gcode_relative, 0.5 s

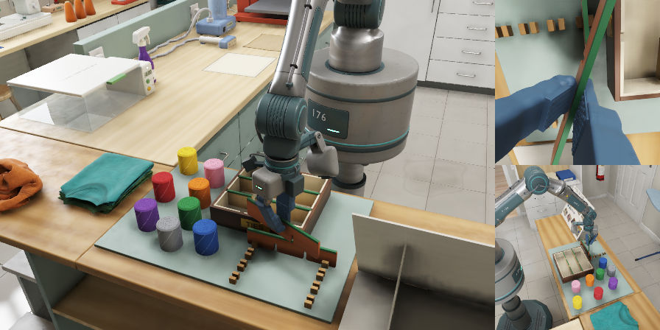R 623 220 100, 1 0 -100, -100 6 -1, 4. Base. Camera 1172 685 703, -59 -60 -53, -70 72 -4

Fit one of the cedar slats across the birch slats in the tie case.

G91 G1 X-66.0 Y-45.7 Z1.2 A-0.3 B-0.2 C-33.3 S0.0
